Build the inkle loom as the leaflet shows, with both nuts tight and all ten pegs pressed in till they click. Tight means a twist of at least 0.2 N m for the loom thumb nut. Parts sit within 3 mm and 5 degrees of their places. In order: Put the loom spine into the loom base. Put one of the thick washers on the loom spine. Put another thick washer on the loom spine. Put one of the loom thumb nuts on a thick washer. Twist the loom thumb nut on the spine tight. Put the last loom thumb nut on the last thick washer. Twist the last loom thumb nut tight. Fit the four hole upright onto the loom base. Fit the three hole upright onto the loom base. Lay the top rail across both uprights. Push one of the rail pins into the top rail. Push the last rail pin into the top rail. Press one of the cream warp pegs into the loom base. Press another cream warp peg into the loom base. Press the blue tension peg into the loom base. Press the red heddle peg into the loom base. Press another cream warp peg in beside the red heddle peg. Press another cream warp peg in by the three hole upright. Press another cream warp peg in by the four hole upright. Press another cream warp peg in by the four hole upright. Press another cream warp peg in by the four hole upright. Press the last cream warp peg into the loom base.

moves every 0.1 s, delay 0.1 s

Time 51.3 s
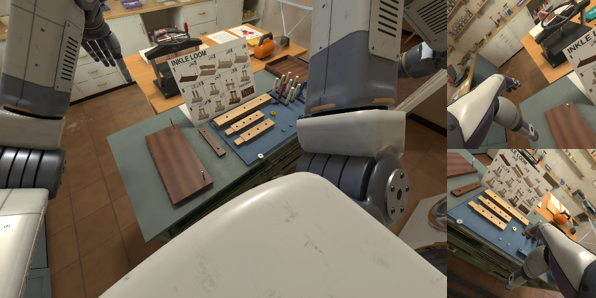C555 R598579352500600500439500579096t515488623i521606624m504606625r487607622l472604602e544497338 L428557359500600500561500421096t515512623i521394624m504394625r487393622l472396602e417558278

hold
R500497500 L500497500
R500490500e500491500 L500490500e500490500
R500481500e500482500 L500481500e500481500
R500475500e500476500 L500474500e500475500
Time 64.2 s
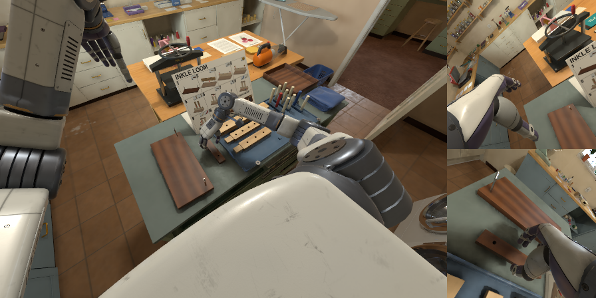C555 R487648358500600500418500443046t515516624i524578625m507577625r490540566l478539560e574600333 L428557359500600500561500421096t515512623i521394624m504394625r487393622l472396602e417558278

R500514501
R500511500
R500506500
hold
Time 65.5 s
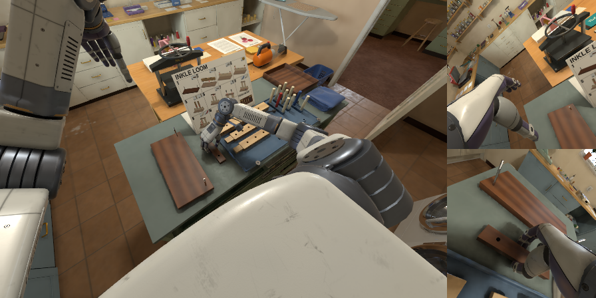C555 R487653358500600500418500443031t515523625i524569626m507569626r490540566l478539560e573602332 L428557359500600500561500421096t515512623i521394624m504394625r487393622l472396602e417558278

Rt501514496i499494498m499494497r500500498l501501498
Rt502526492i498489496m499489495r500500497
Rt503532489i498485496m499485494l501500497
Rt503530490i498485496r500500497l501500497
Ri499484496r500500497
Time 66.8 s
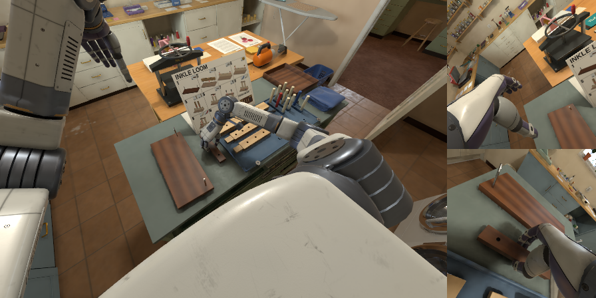C555 R487650358500600500418500443028t515525624i524568625m506568625r491541557l479540553e573601332 L428557359500600500561500421093t515508624i521401626m504399625r488399622l472399604e417558278

R518469499500513500500 L506512501500506500500t500495500i500504500m500505500r500505500l500503502e494506496
R530470498500523500500r500501499l500501499 L513525503500513500500t500495500i500505500m500505500r500505500e488511492
R541475497499531500500 L522541505500521500500t500494500i500505500m500505500r500505500l500502501e480513487
R545482497499533501500e563451481 L527552506500526500500t500494500i500504500m500505500r500505500l501505502e478512484
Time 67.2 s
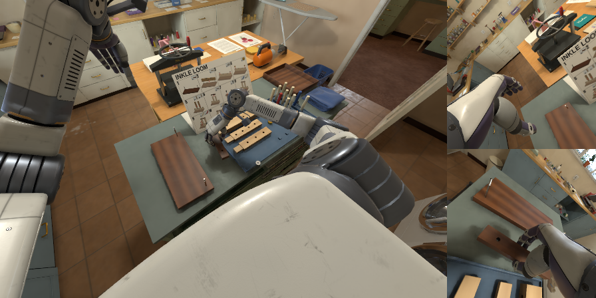C555 R496639358500600501407501462028t515525624i524568625m506568625r490542556l478542551e584595331 L431564360500600500551500414079t515500624i521408625m504405625r488405622l472403606e415561277

R542491498500530500500e555435486 L525552505500525500500t500494500i500505500m500505500r500505500l500505502e482514486
R538497500500526500500e542421493 L522546504500523499500t500494500i500505500m500505500r500505500e491519490
R535501500500524500500e525407502 L519541504500521499500t500495500i500505500m500505500r500505500l500505501
R532502500500522500500e503400511 L517538505500520499500t500495500i500505500m500505500r500505500l500507501
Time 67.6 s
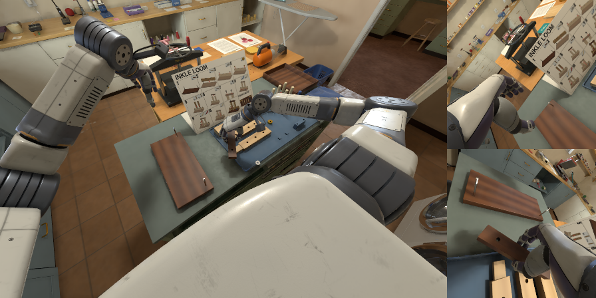C555 R512635357500600500400500502028t515525624i524568625m506568625r490542556l478542551e606571325 L441584363500600500520500402065t515493624i521414625m504412625r488411621l472409608e408566272

R530503500500521500500 L516535505500519500500t500495500i500505500m500505500r500505500l500506501
R530503502500521500500e487433506 L515534505500518500500t500495500i500505500m500505500r500505500l500506500
R529502500500519500500e500465493 L515533505500517499500t500496500i500505500m500505500r500505500l500505500
R529502499500519500500e512489483 L516533505500517499500t500496500i500505500m500505500r500505500e503509498
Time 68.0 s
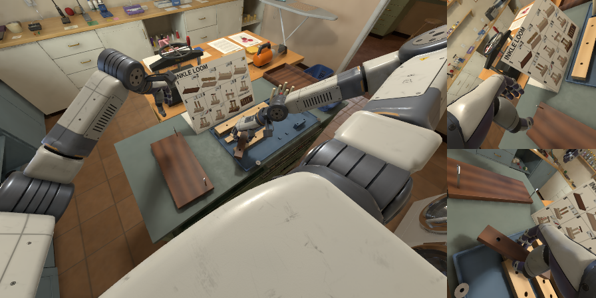C555 R523636357501600500404501528028t515525624i524568625m506568625r490542556l478542551e605535329 L447596364500600500497500400055t515488624i521419625m504417625r488417622l472416609e410574270

R528502498500519501500e518500479 L517531504501516500500t500496500i500505500m500505500r500505500l500505500e500504499
R527503499500519500500e517502479 L516531504501516500500t500496500i500505500m500505500r500505500l500505500e501501500
R532507499500523500500e517503477 L519538504500519500500t500496500i500505500m500505500r500505500l500505500e504499503
R537510500500527499500e516503477 L521545505500523500500t500496500i500505500m500505500r500505500l500505500e508495507
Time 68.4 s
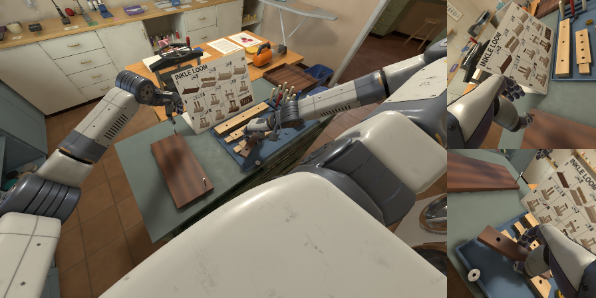C555 R535637357500600500416500555028t515525624i524568625m506568625r490542556l478542551e610533321 L454611366500600500471500404043t515483624i521426625m504424625r488423622l472423609e411577270

R536514500500526500500e514507480 L520549506500522500500t500496500i500505500m500505500r500505500l500505500e512495509
R529519501500521500500e510512488 L515549505500516499500t500496500i500505500m500505500r500505500l500505500e513497508
R518521501500513500500e504514497 L509542503500509499500t500496500i500505500m500505500r500505500l500505500e512502506
R508517501500506500500t503530489i497484495m500486495r500501500 L502531502501504500500t500496500i500505500m500505500r500505500l500505500e508506502
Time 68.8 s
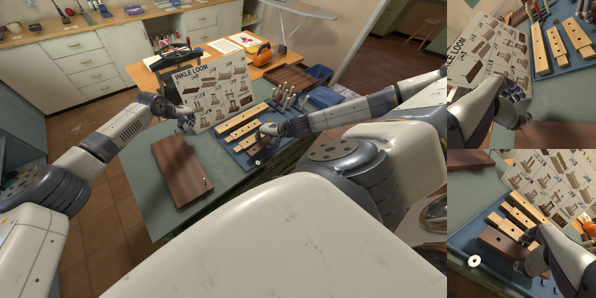C555 R548644357500600500438500579028t515525624i524568625m506568625r490542556l478542551e616536314 L461630368500600499447499415032t515478624i521432625m504430625r488430622l472429609e415575274

R502511500 L499520501t500496500i500505500m500505500r500505500l500505500
L499509500t500496500i500506500m500505500r500505500l500505500
Lt500496500i500506500m500505500r500505500l500506500
Lt500496500i500506500m500505500r500505500l500506500
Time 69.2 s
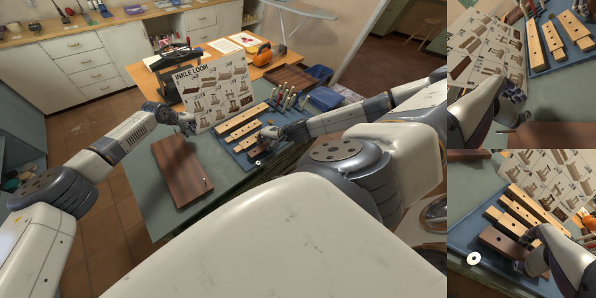C555 R550648357500600500441500580028t515525624i523568625m506568625r490543556l478542551e616539314 L462637369500600500445500417022t515474624i521438626m504436625r488436622l472435609e418577274

Lt499495500i500506500m500505500r500505500l501506500
Lt499495500i500506500m500505500r500505500l501506500
Lt500495500i500506500m500505500r500505500l500506500
Lt500495500i500505500m500505500r500505500l500505500
